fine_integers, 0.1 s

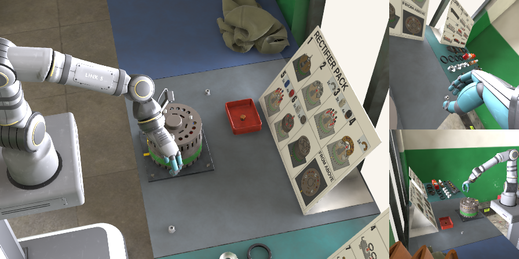R 411 -155 147, 0 1 -100, 36 -93 -1, 23, tips 12 21 104, 20 57 105, 5 57 105. Base. Camera 315 -1001 1279, 12 64 -76, 98 -21 -2
41109,-15457,14670,-30835,-5673,45,2332,1227,2141,10438,1983,5723,10542,514,5743,10543,0,0,0

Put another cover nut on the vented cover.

40540,-18004,13262,-30193,-8472,46,2337,1242,2137,10435,1989,5690,10558,512,5749,10540,0,-1,0
